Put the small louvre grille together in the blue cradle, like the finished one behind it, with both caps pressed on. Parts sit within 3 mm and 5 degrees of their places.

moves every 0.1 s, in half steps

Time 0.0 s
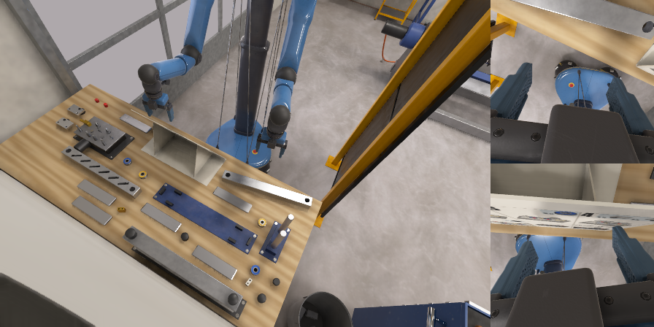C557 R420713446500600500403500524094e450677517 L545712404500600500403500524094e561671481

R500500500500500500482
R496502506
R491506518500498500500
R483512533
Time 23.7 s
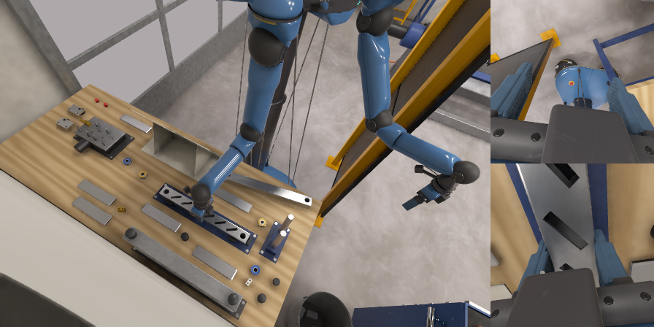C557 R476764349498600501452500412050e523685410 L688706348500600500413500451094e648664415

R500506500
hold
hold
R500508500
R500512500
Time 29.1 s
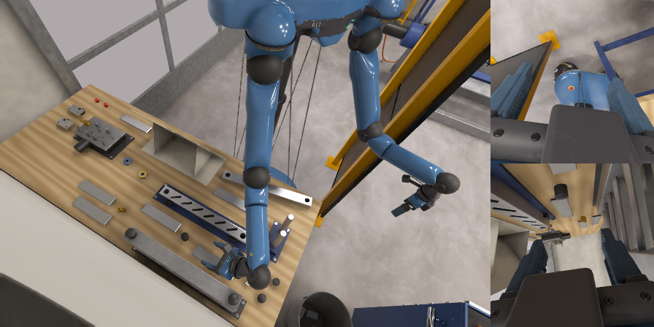C557 R487734300430559540450501413068e526682355 L688725348500600500413500451094e648682415

R500538500e500542502 L500538500e500540500
R500540500e500542500 L500538500e500542500
R500542500e500542500 L500542500e500542500
R500540500e500542500 L500540500e500542500
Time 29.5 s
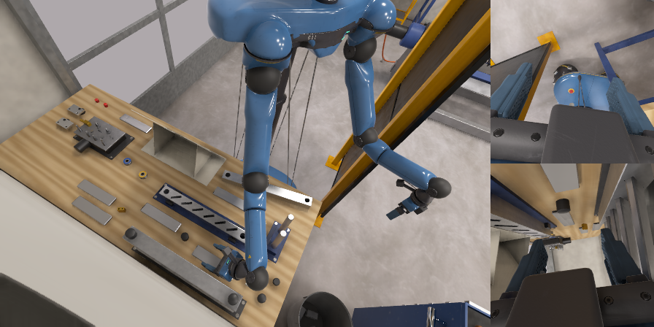C557 R487743300430559540450501413068e526692355 L688734348500600500413500451094e648691415

R500540500e500542500 L500540500e500542500
R500540502e500542502 L500540500e500542500
R500540502e500542502 L498540500e500540500
R500538500e500540500 L498538502e500540500
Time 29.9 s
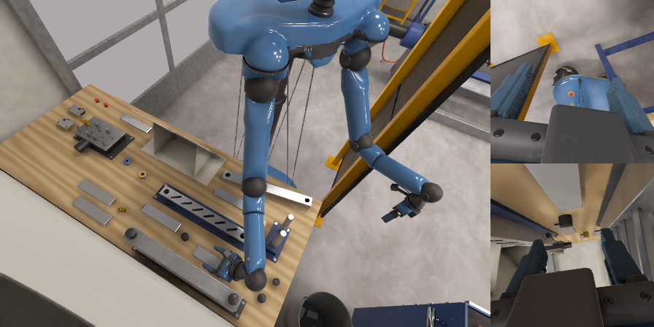C557 R487752301430559540450501413068e526701355 L688743348500600500413500451094e648700415

R500532500e500540502 L500532502e500540500
R500522500e500536502 L500522500e502532498
L500510500
hold
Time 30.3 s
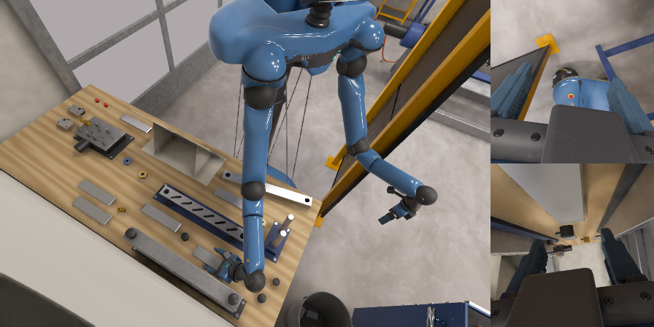C557 R487757300430559540450501413068e526708356 L688748348500600500413500451094e648707415

hold
R500502502
hold
R500502500500500500496
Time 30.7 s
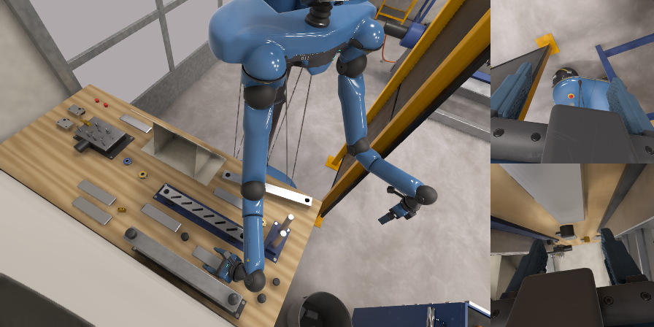C557 R487757301430559540450501413068e526708356 L688748348500600500413500451094e648707415

R498516502500500502500
R498532506
R498538506500498502500
R500534502
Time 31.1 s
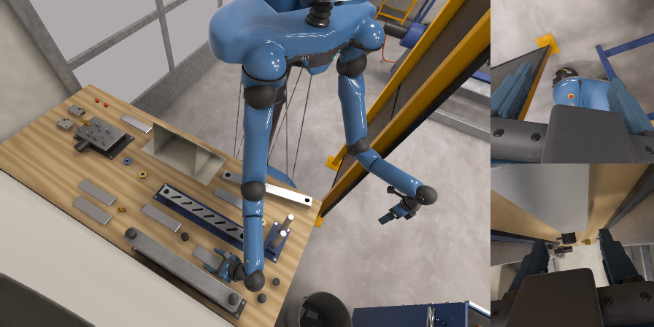C557 R487763301429558540451500413064e526707355 L688748348500600500413500451094e648707415

R502526500
R502518500
R500510500
R500506500
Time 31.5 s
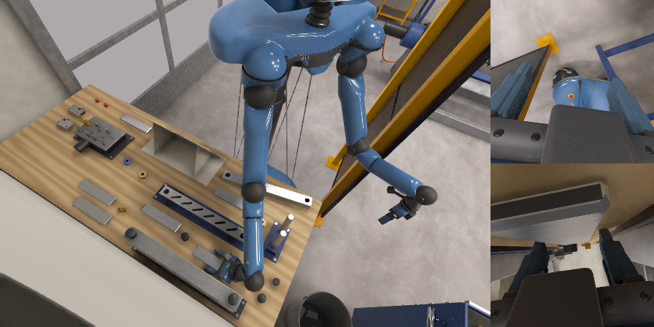C557 R487767301429558540451500413064e526706353 L688748348500600500413500451094e648707415

R500504500
hold
hold
R488500506500500500494
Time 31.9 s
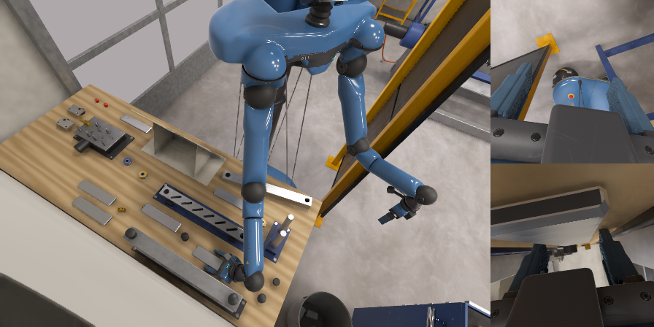C557 R487768301429558540451500413064e526706353 L688748348500600500413500451094e648707415

R480498513498500500470
R486498510
R492500504500500500500
hold
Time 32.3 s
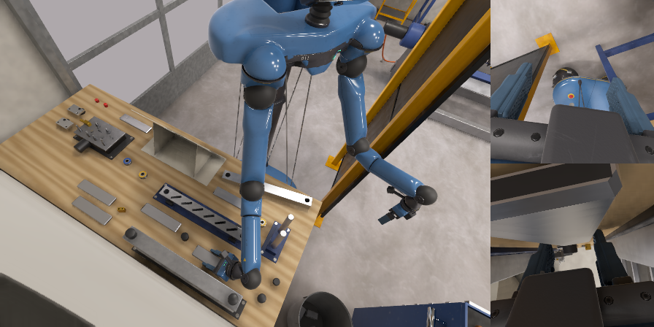C557 R484767303429558540451500413047e525708356 L688748348500600500413500451094e648707415

hold
hold
hold
hold
R500496502 L500494500
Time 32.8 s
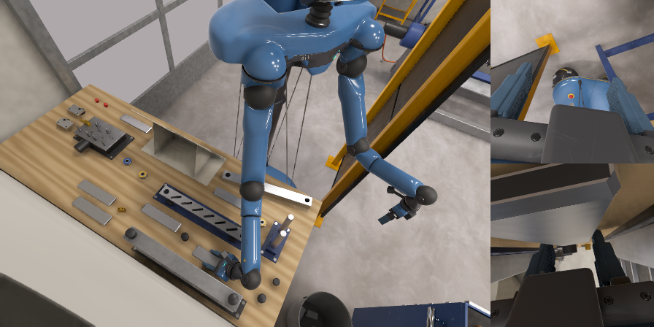C557 R484767303429558540451500413047e525708356 L688748348500600500413500451094e648707415

R500484502e500488500 L500484500e500486500
R500468500e500468500 L500468500e500470500
R500454500e500460500 L500456502e500460500
R500446502e500462504 L500448502e502458498
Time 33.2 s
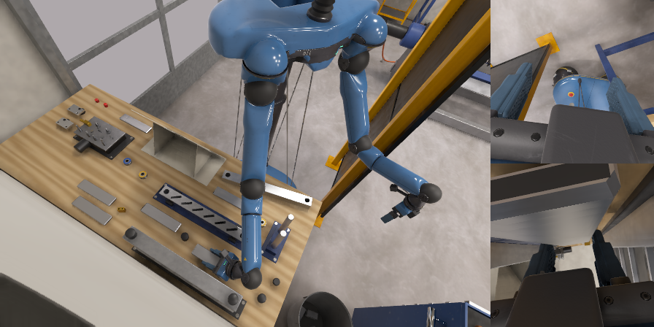C557 R485761303429558540451500413047e525703356 L688742348500600500413500451094e648701415

R500450502e500462502 L500450502e502458498
R500458500e500458498 L500458500e500460500
R500462500e500458498 L500464500e500460500
R500460500e500458498 L500462500e500460500
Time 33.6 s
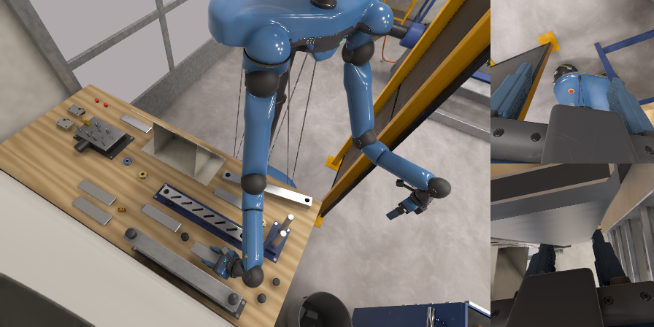C557 R485751303429558540451500413047e525694356 L688732348500600500413500451094e648692415

R500458500e500458500 L500458500e500460500
R500464500e500458498 L500464502e500460502
R500478500e500464494 L500478502e498470502
hold
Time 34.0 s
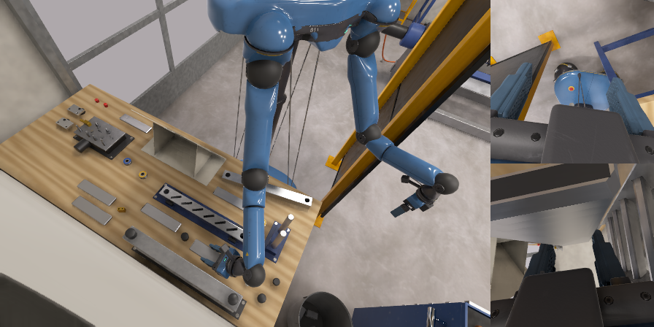C557 R484744303429558540451500413047e525685356 L688725348500600500413500451094e648683415

hold
hold
hold
R500498502 L500498500
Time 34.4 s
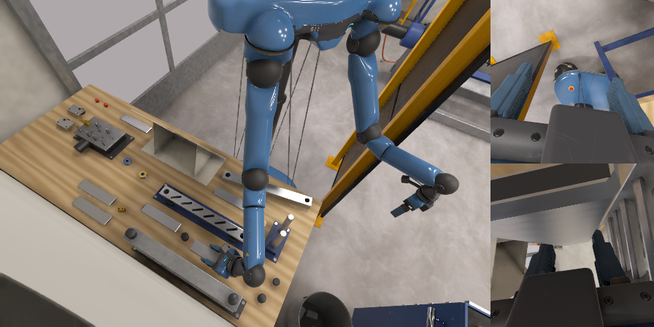C557 R485744303429558540451500413047e525685356 L688725348500600500413500451094e648683415

R500498504498502498500
R502496506494504496500
R506494508490506494500
R510494514486508490500
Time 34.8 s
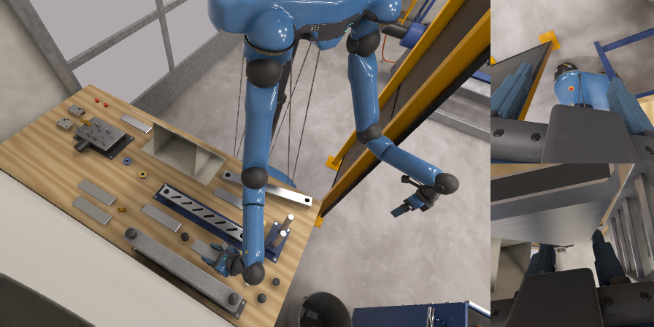C557 R485743304432562539448497414047e525687359 L688725348500600500413500451094e648683415

R513492518480510487500
R513490520475512483500
R513490522475514483500
R515490522475516483500
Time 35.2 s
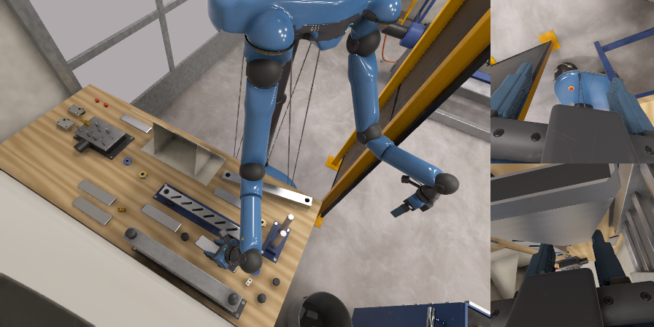C557 R488742308443576532440489421047e523693369 L688725348500600500413500451094e648683415

R515488522475514483500
R515488520475514483500
R515490520475514483500
R515488520475514483500
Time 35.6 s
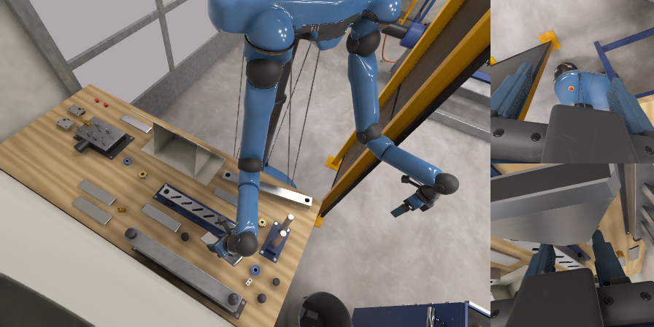C557 R492739312457588521430483431047e522698379 L688725348500600500413500451094e648683415

R515488520475514483500
R515488520475514483500
R515490520475514483500
R515492520475514483500
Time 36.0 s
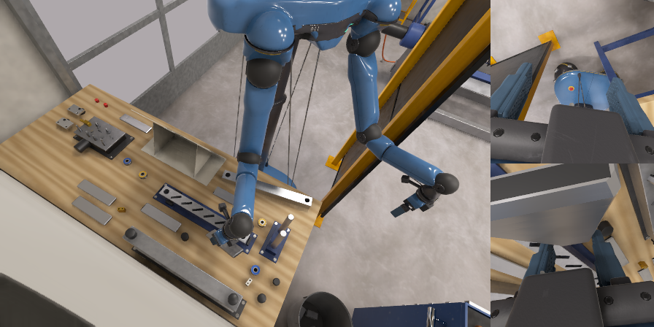C557 R495737316470595507421480442047e522701389 L688725348500600500413500451094e648683415

R515492520475514483500
R515494520475514483500
R517496519475514483500
R517498519475514483500
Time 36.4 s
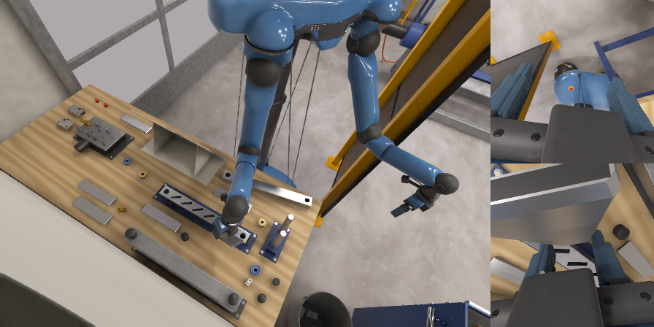C557 R499736320483598491413481455047e522703401 L688725348500600500413500451094e648683415

R515498520473514483500
R515496522473514483500
R515496522475514483500
R515496520475514483500
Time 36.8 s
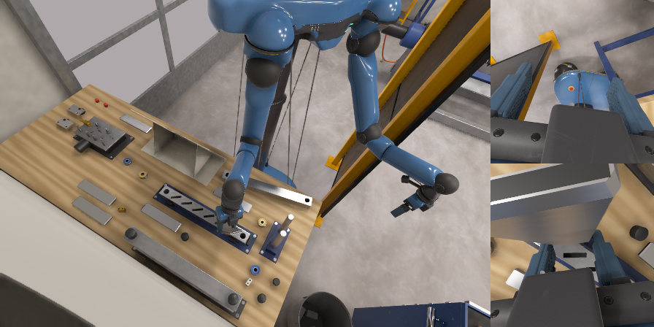C557 R502735325494596473406485469047e525704415 L688725348500600500413500451094e648683415

R515496518477512485500
R510496512484508489500
hold
hold
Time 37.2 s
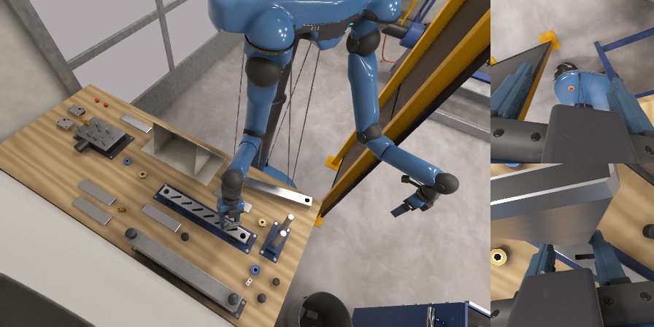C557 R505734327499592461403489477047e528703423 L688725348500600500413500451094e648683415

hold
L488500492500502500500
R500498502 L471500485500506500500
L453500478500512500500
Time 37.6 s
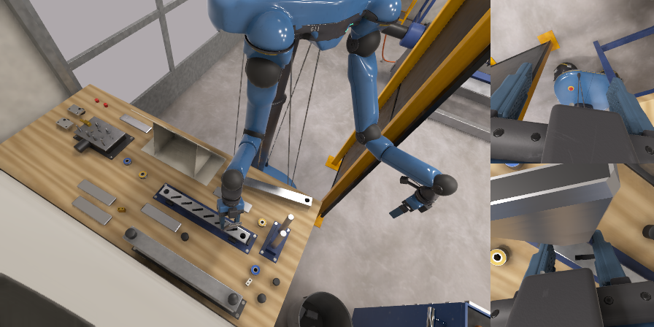C557 R505734327499592461403489477047e528703423 L685725346500600500412500453094e647683414

L439498468500516500500
L425498462500518500500
L417500463500518500500
L413500465500520500500
